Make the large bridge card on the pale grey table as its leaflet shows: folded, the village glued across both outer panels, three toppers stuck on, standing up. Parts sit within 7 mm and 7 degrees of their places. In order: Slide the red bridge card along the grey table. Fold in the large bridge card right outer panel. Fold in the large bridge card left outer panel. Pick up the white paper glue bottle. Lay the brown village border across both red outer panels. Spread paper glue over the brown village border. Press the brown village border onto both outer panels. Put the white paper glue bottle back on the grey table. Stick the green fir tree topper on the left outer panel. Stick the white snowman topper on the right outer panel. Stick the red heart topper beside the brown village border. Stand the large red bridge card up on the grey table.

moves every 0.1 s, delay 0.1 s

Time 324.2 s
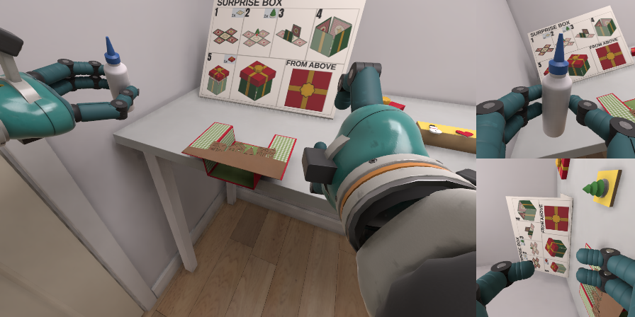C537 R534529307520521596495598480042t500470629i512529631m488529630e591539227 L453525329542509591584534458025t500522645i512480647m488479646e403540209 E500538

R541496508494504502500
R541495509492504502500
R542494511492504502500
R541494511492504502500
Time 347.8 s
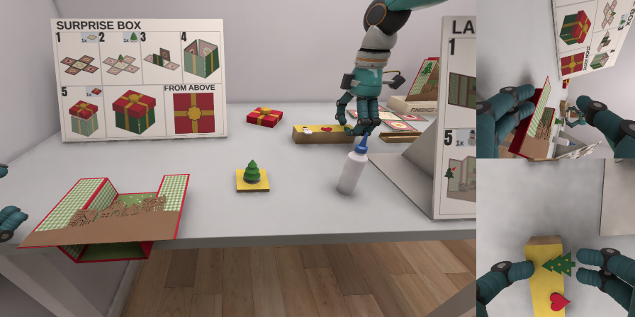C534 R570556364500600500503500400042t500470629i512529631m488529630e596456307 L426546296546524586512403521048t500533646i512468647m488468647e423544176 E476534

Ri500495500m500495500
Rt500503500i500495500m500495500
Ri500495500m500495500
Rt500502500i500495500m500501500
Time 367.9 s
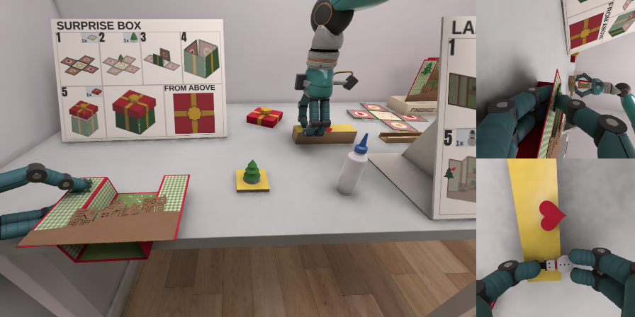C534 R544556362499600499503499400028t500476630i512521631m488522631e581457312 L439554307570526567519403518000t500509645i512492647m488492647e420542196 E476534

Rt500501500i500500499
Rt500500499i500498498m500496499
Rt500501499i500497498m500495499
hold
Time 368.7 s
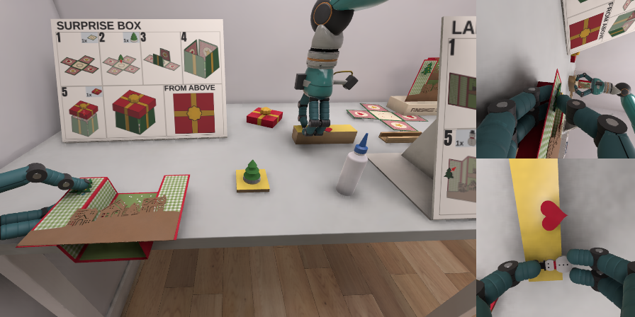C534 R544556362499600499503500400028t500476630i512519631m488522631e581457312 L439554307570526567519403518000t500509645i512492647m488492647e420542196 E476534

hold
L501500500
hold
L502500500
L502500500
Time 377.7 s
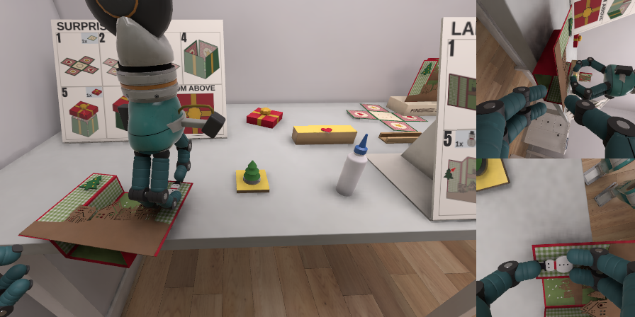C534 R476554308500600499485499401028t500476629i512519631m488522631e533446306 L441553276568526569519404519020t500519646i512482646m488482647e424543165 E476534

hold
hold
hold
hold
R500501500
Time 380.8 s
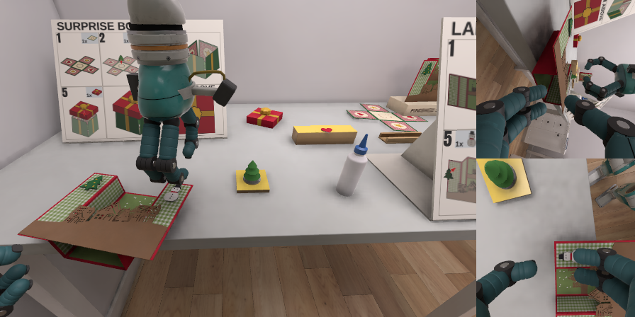C534 R481544313499600499486499401037t500472630i512526631m488527631e539441307 L441553276568526569519404519020t500519646i512482646m488482647e424543165 E476534

R522494526500496500500
R523495528501496500500
R525496529500497499500e521501505
R526496530500496500500
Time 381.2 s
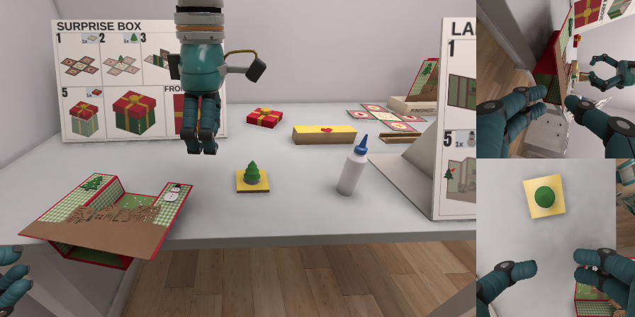C534 R492542326500600499491499400037t500472630i512526630m488527631e551441310 L441553276568526569519404519020t500519646i512482646m488482647e424543165 E476534

R527496530500496500500
R528496530500496500500e522502502
R530498528500496500500
R530499526501496500500
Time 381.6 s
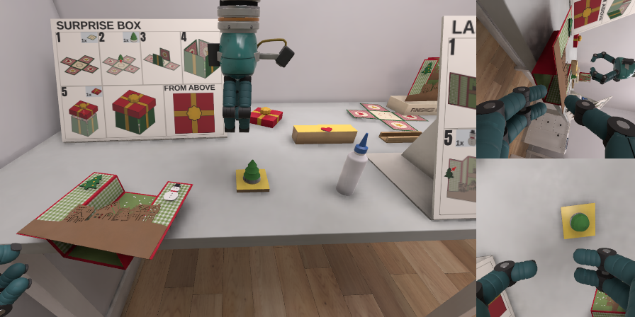C534 R504540339499600499498499400037t500472630i512526630m488527631e562442311 L441553276568526569519404519020t500519646i512482646m488482647e424543165 E476534

R530500524501496500500
R531501522500497499500e518504500
R533500520500498499500
R536500519
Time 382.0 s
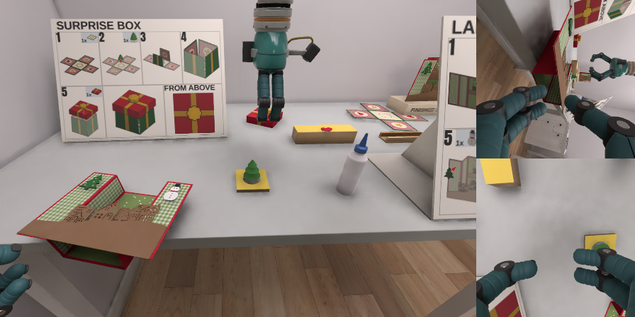C534 R518539349500600500503500400037t500472630i512526630m488527631e571444311 L441553276568526569519404519020t500519646i512482646m488482647e424543165 E476534

R540502518e524504497
R542503518
R544504518
R543506517e522505497
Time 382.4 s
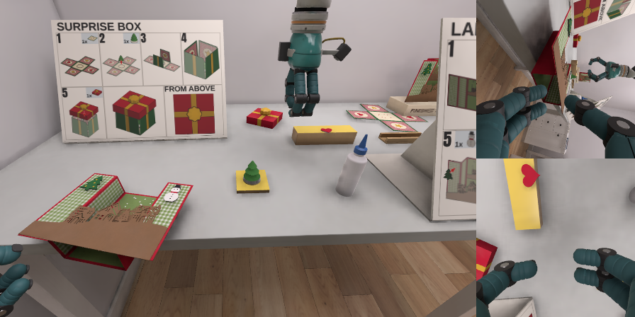C534 R534541356500600500503500400037t500472630i512526630m488527631e579446310 L441553276568526569519404519020t500519646i512482646m488482647e424543165 E476534

R541505515
R537506513500500500500
R530505511
R523510507
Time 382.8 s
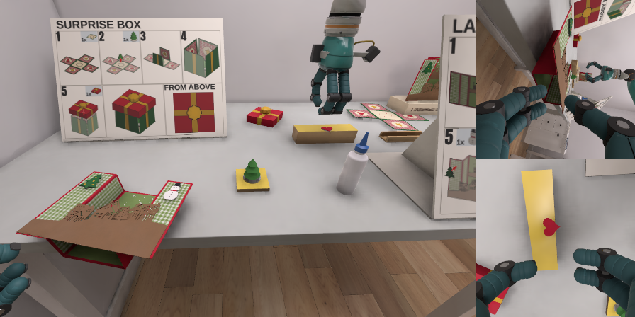C534 R551542362500600500503500400037t500472630i512526630m488527631e588448308 L441552276568526569519404519020t500519646i512482646m488482647e424543165 E476534

R514514503e502506500
R508517501
R504518500
R502517500
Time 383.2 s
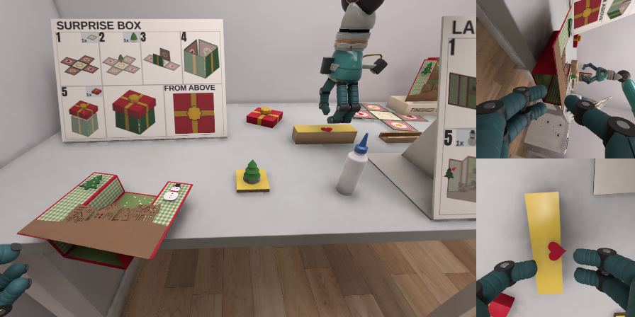C534 R557550363500600499503499400037t500472630i512526630m488527631e590453309 L441553276568526569519404519020t500519646i512482646m488482647e424543165 E476534

R500509500
R499503500
hold
hold
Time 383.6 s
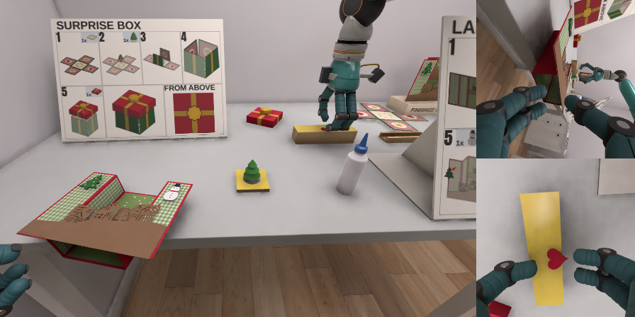C534 R557553363500600500503500400037t500472630i512526630m488527631e589454309 L441553276568526569519404519020t500519646i512482646m488482647e424543165 E476534

hold
R500501500
R500503500
R500504499
R500504499
R500504500
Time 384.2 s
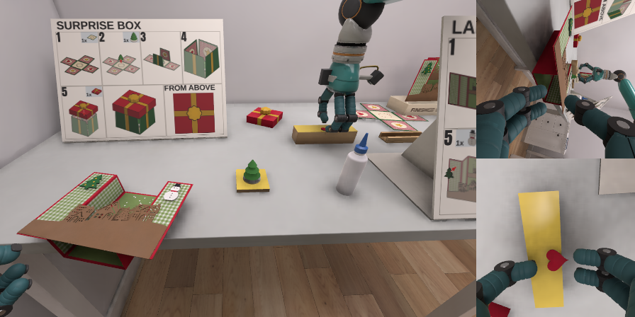C534 R557554363500600500503500400037t500472630i512526630m488527631e589455309 L441553276568526569519404519020t500519646i512482646m488482647e424543165 E476534

R500504500
R500503500
R499502500
R499502500
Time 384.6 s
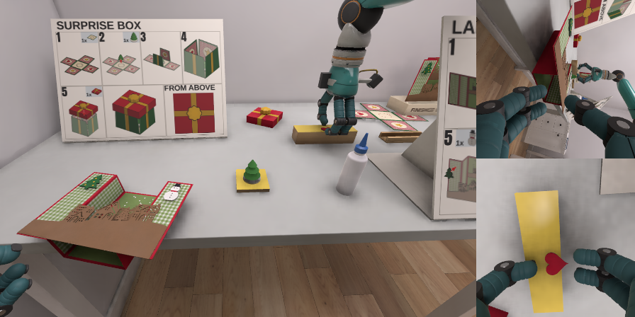C534 R557555363500600500503500400037t500472630i512526630m488527631e589456309 L441553276568526569519404519020t500519646i512482646m488482647e424543165 E476534

hold
hold
hold
Rt500505500i500495501m500495500
R501500501
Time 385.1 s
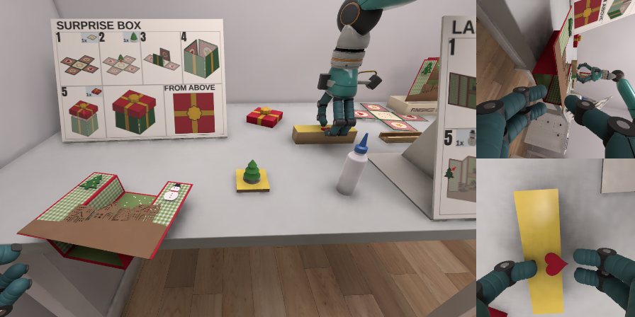C534 R557556363500600500503500400037t500472630i512526630m488527631e589456309 L441553276568526569519404519020t500519646i512482646m488482647e424543165 E476534

Ri500495500m500495500
Rt500503500i500494500m500494500
Ri500494500m500495500
Rt500502500i500495500m500495500
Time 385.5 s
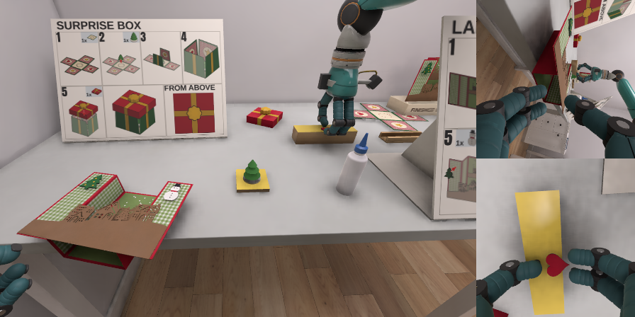C534 R557556363500600500503500400024t500478630i512518631m488519631e589456309 L441553276568526569519404519020t500519646i512482646m488482647e424543165 E476534

Rt500503500i500494500m500494500
Rt500504500i500494500m500494500
Rt500504500i500495500m500494500
Rt500504499i500494499m500494499
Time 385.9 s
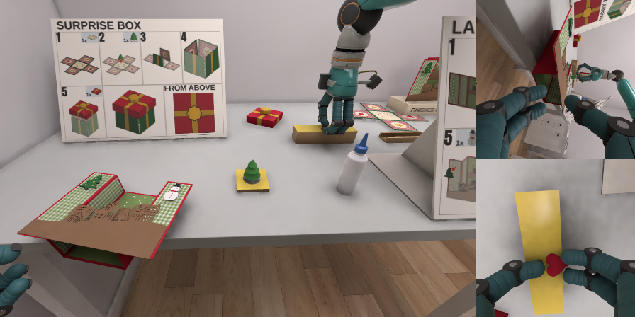C534 R557556363500600500503500400015t500481630i512512631m488514631e589456309 L441553276568526569519404519020t500519646i512482646m488482647e424543165 E476534

Rt500505499i500494499m500499499
Ri500495500m500500499
Rt500501499i500499499m500498498
Rt500502498i500497497m500495498
Rt500501498m500495498
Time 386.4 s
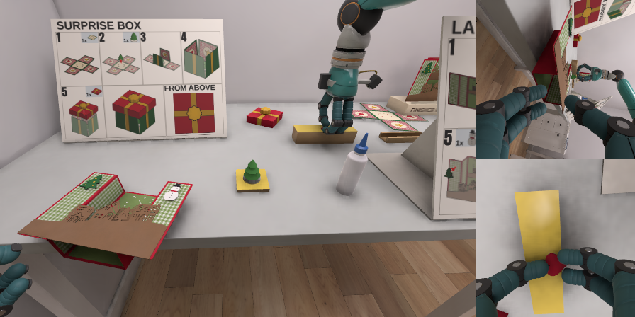C534 R557556363500600500503500400011t500484629i512510631m488513631e589456309 L441553276568526569519404519020t500519646i512482646m488482647e424543165 E476534

Rt500501499i500498498m500496499
Rt500502499
hold
hold
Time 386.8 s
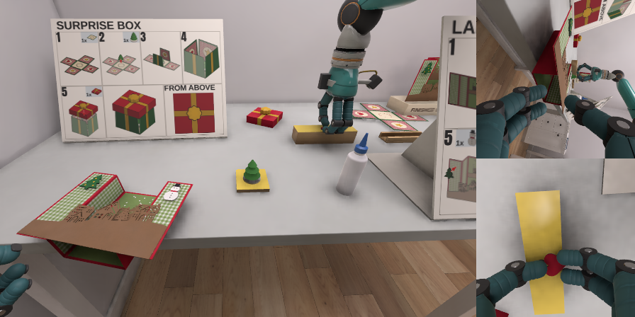C534 R557556363500600500503500400011t500483629i512510630m488512631e589456309 L441553276568526569519404519020t500519646i512482646m488482647e424543165 E476534

R499500500
R499499500
R499498500
R500498500
R500498500
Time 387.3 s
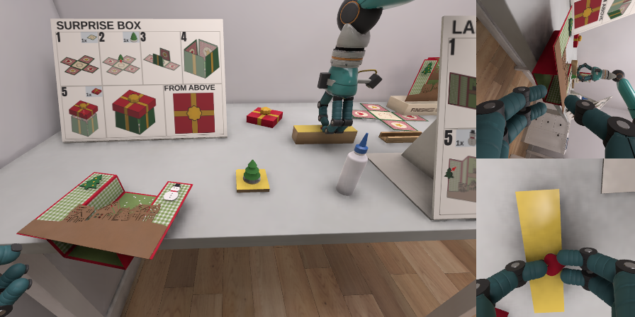C534 R557555363500600500503500400011t500483630i512510630m488512631e589456309 L441553276568526569519404519020t500519646i512482646m488482647e424543165 E476534

R500497500
R500496500
R500495501
R500493501
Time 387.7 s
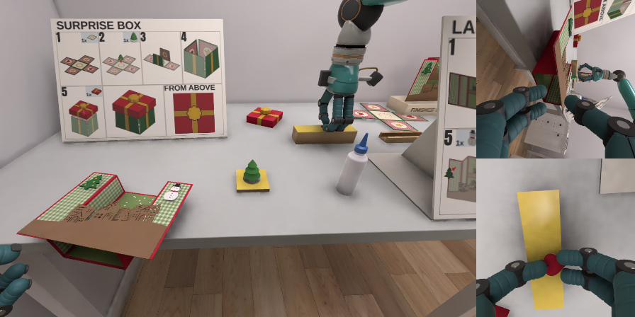C534 R557554363500600500503500400011t500483630i512510630m488512631e589455309 L441553276568526569519404519020t500519646i512482646m488482647e424543165 E476534

R500491500
R500490499e500492498
R500491500
R500494500
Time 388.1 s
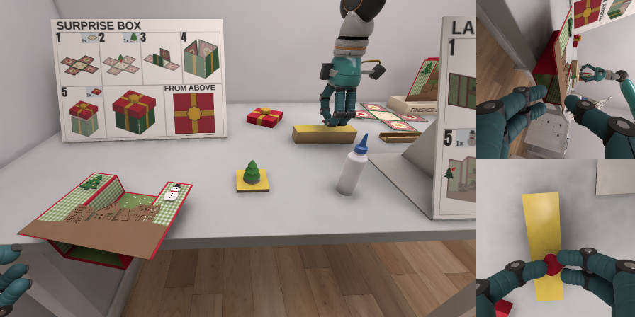C534 R556549363500600500503500400011t500483630i512510630m488512631e590452308 L441552276568526569519404519020t500519646i512482646m488482647e424543165 E476534

hold
hold
hold
R495498499
R489496497
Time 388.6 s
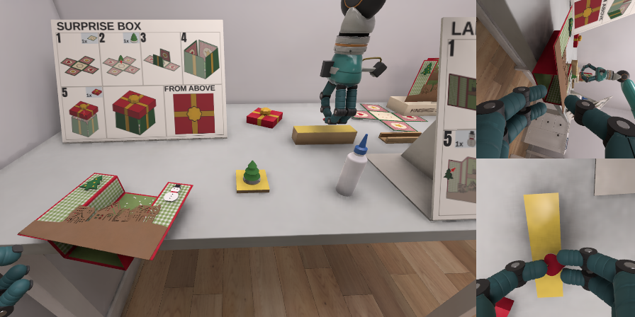C534 R557549363500600500503500400011t500483630i512510630m488512631e590452308 L441553276568526569519404519020t500519646i512482646m488482647e424543165 E476534

R482493495
R477490493
R471487491e488489502
R469487490
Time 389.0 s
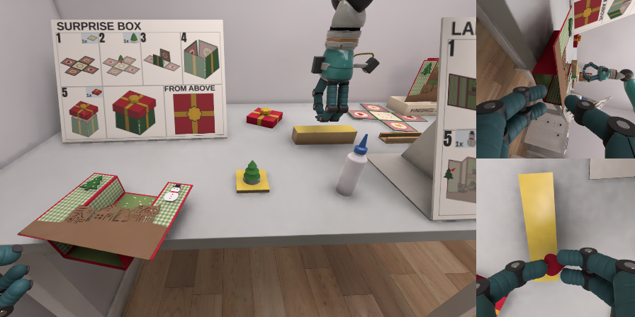C534 R548546361500600500503500400011t500483630i512510630m488512631e586449309 L441553276568526569519404519020t500519646i512482646m488482647e424543165 E476534

R467488488
R467489488e484490502
R468493486
R469495485
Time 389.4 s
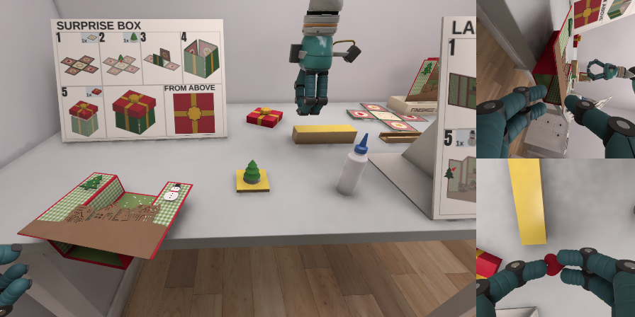C534 R536541356500600500503500400011t500483630i512509630m488512631e581446310 L441553276568526569519404519020t500519646i512482646m488482647e424543165 E476534

R469496484500501500500
R469499483500503500500i500499500e481495501
R469500482500504500500
R470500480500503501500
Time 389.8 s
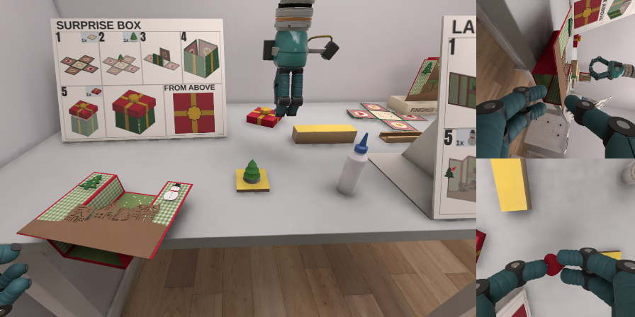C534 R520539348500600500500500400011t500483630i512510630m488512631e572443311 L441552276567526569519404519020t500519646i512482646m488482647e424543165 E476534

R471502478499503501500e480495500
R471500478499503500500
R470499478500503500500
R471501477500503500500
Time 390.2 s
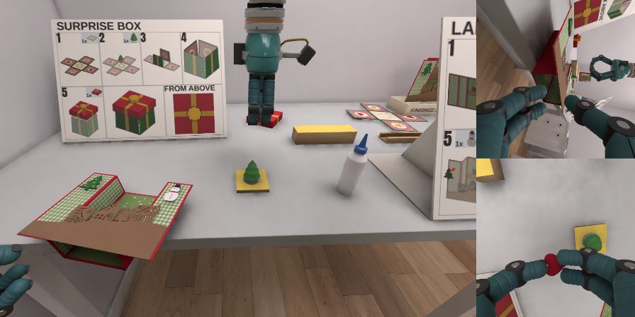C534 R507540339500600499495499400011t500483630i512510630m488512631e563441310 L441553276568526569519404519020t500519646i512482646m488482647e424543165 E476534

R471500476500504500500
R472500474500504500500e477494497
R473501473500503500500
R474500474500503500500
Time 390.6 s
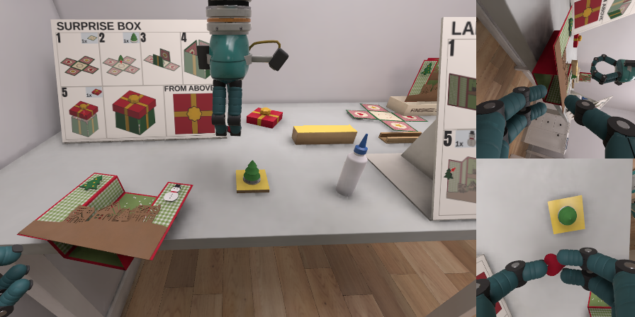C534 R495540328500600500490500401011t500483630i512510630m488512631e553440310 L441553276568526569519404519020t500519646i512482646m488482647e424543165 E476534

R474499474500503500500e476495494
R475500473500503500500
R475501473500503501500
R476501473499503501500e477497493
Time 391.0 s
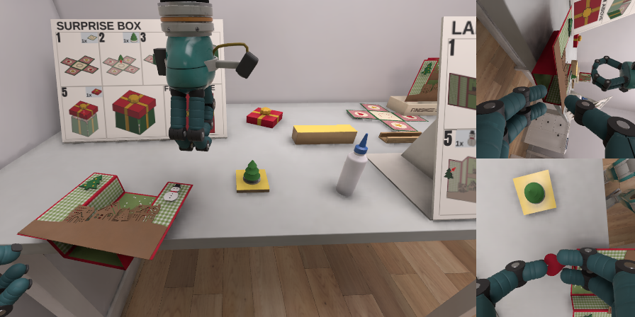C534 R484540317500600500485500401011t500483630i512509630m488512631e543438307 L441553276568526569519404519020t500519646i512482646m488482647e424543165 E476534

R478501472499503500500
R479502470
R478505467
R478507465
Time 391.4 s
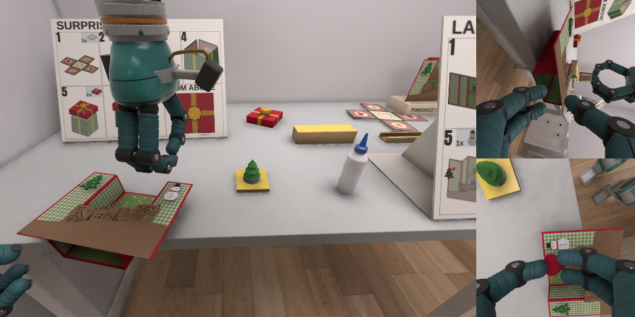C534 R474541304500600499482499402011t500483630i512509630m488512631e532437303 L441553276568526569519404519020t500519646i512482646m488482647e424543165 E476534

R481510467e473501487
R483512471
R488514479
R493516486
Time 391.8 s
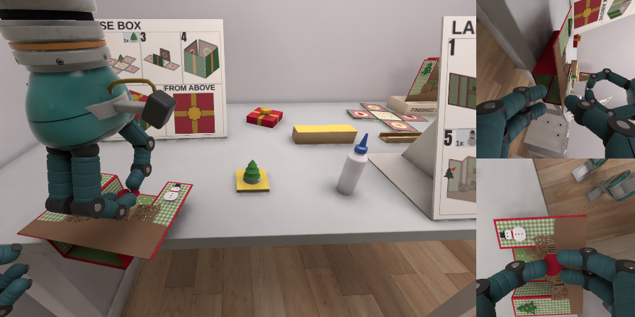C534 R466545291500600499482499402011t500483630i512509630m488512631e522439299 L441553276568526569519404519020t500519646i512482646m488482647e424543165 E476534

R496516493
R498514496
R499508499
hold
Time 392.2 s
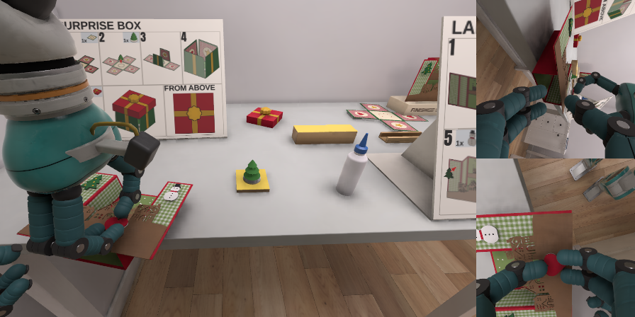C534 R464552288500600499482499402011t500483630i512509630m488512631e519443298 L441553276568526569519404519020t500519646i512482646m488482647e424543165 E476534

hold
R500500500
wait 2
R500501500
R500502500501500500500
R500503500
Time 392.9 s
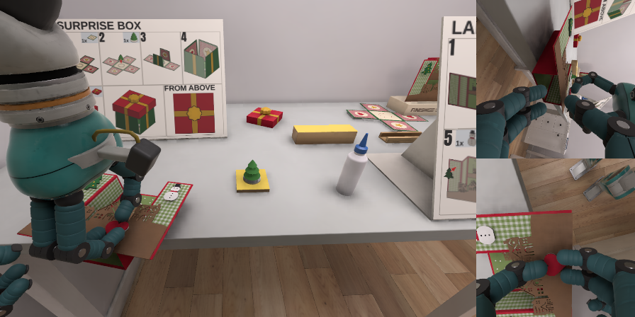C534 R464552288500600499482499402011t500483630i512509630m488512631e519443298 L441553276568526569519404519020t500519646i512482646m488482647e424543165 E476534

R500503500
R500503500
R500503500
R500503500
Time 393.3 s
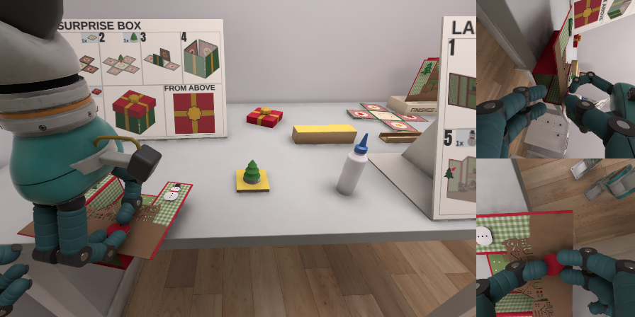C534 R464554288500600500482500402011t500483630i512509630m488512631e518444298 L441553276568526569519404519020t500519646i512482646m488482647e424543165 E476534

hold
R500501500
hold
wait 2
Rt500501499i500500501m500498499
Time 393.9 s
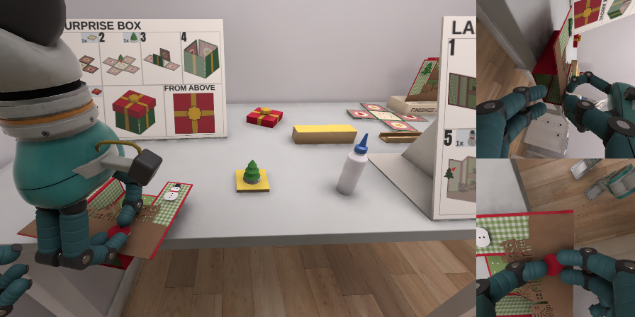C534 R464554288500600500482500402011t500483630i512509630m488512631e518445298 L441553276568526569519404519020t500519646i512482646m488482647e424543165 E476534

Rt500499500i500499500m500499500
Rt500498500i500502500m500502500
Rt500497500i500503499m500503500
Rt500495500i500509500m500508500
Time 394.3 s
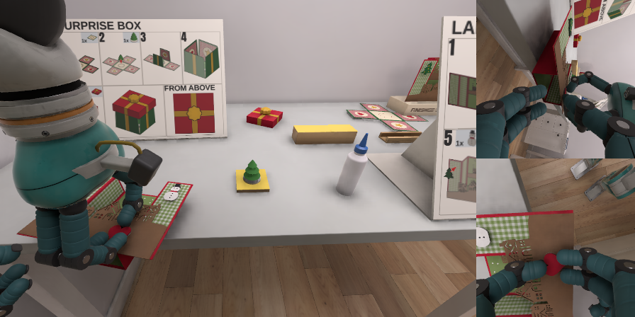C534 R464554288500600500482500402014t500481630i512510631m488513631e518445298 L441553276568526569519404519020t500519646i512482646m488482647e424543165 E476534

Rt500497500i500509500
Ri500508500
hold
Ri500502500m500501499
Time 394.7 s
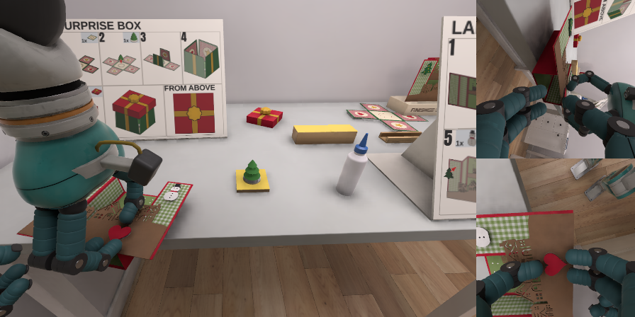C534 R464554288500600500482500402024t500478629i512519630m488520631e518445298 L441553276568526569519404519020t500519646i512482646m488482647e424543165 E476534

Rt500501500
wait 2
R500499500
R500498500
R500496500
R500493500
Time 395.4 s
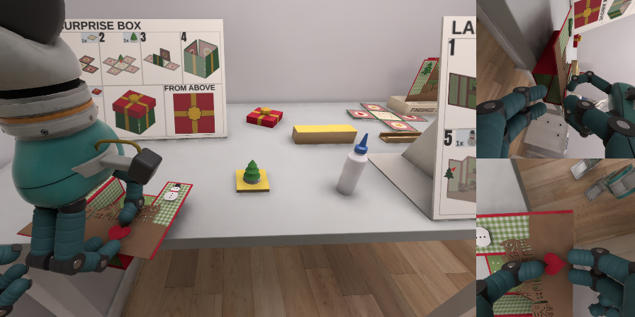C534 R464554288500600500482500402024t500479629i512520630m488520630e518444298 L441553276568526569519404519020t500519646i512482646m488482647e424543165 E476534

R500490500e502492498
R500488500500499500500
R504488501503497500500
R509491502507494500500
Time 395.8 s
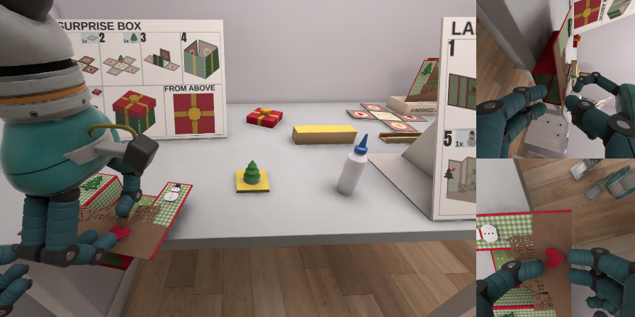C534 R464549288500600501483500401024t500479629i512520630m488520630e520440297 L441553276568526569519404519020t500519646i512482646m488482647e424543165 E476534

R511491503508492500500
R511492504508492499500
R511492504508493499500e496481488
R511492503508493500500
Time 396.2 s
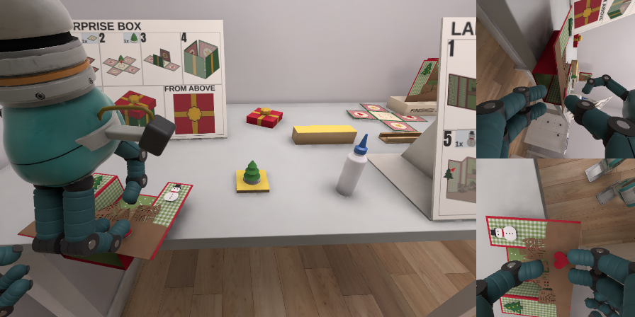C534 R469546290499599512494512401024t500479629i512520630m488520630e519432293 L441553276568526569519404519020t500519646i512482646m488482647e424543165 E476534

R510492503508492500500
R510492503508493499500
R509493503508494499500
R508494502506494500500
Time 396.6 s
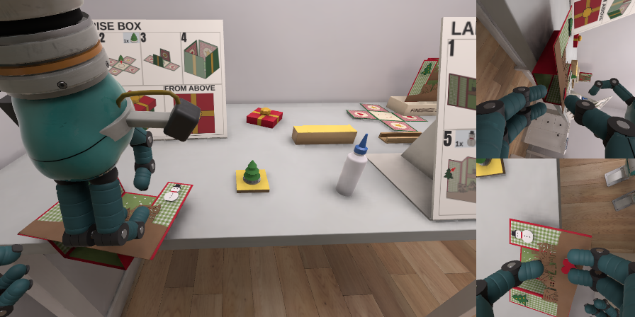C534 R473543291498597523504523403024t500479629i512520630m488520630e518426289 L441553276568526569519404519020t500519646i512482646m488482647e424543165 E476534

R506496501504495500500
R504497501503497500500
R502498501
R501499500501500500500
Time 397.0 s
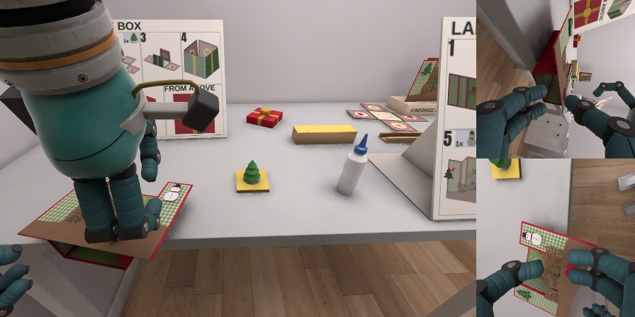C534 R476540292496595530511530405024t500479629i512520630m488520630e518422286 L441553276568526569519404519020t500519646i512482646m488482647e424543165 E476534

R500500500
hold
hold
Rt500494506i500506506m500506506
Rt500477515i500523515m500523515
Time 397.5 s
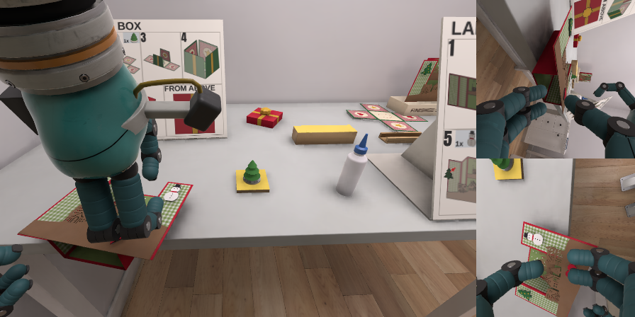C534 R476540292496595530511531405024t500479629i512520630m488520630e518422286 L441553276568526569519404519020t500519646i512482646m488482647e424543165 E476534

Rt500460517i500542517m500542517
Rt500457511i500547510m500547510
Rt500468503
Rt500481498i500517498m500517498
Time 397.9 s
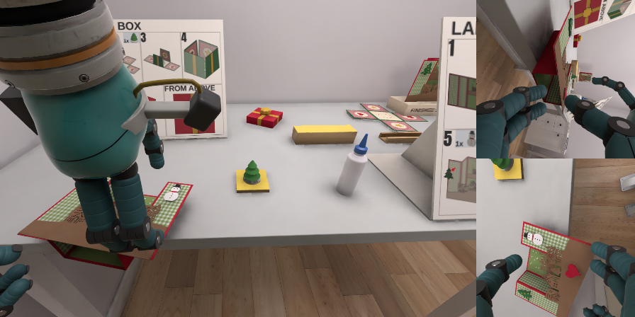C534 R476540292496595530511531405109t500438648i512564648m488564648e518422286 L441553276568526569519404519020t500519646i512482646m488482647e424543165 E476534

hold
hold
Rt500504500i500496500m500496500
Rt500512500i500488500m500488500
Rt500512500
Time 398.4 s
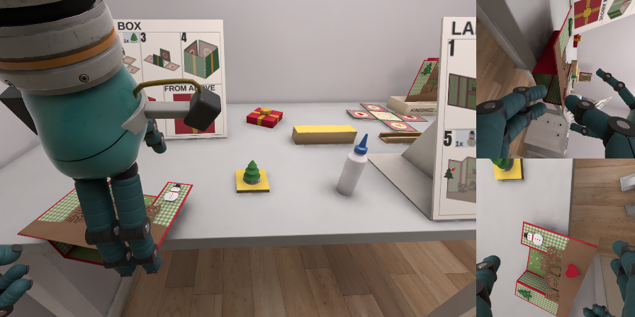C534 R476540292496595530511531405126t500428646i512571647m488571647e518422286 L441553276568526569519404519020t500519646i512482646m488482647e424543165 E476534

Rt500510499i500490499m500489499
Rt500507499i500490499m500489499
Rt500505500i500489500m500489500
Rt500505500i500488500m500488500
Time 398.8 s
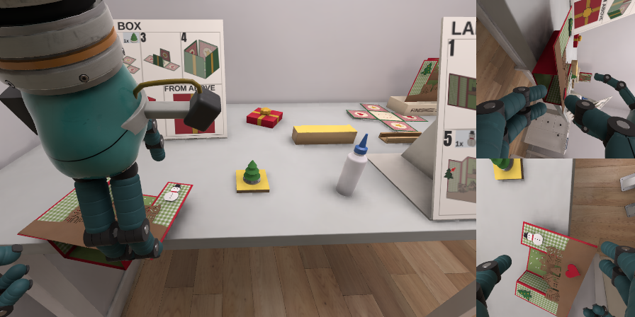C534 R476540292496595530511531405098t500441645i512557646m488556646e518422286 L441553276568526569519404519020t500519646i512482646m488482647e424543165 E476534

Rt500506500i500487500m500487500
Rt500508500i500488500m500488500
Rt500508500i500488500m500488500
Rt500509500i500488500m500488500
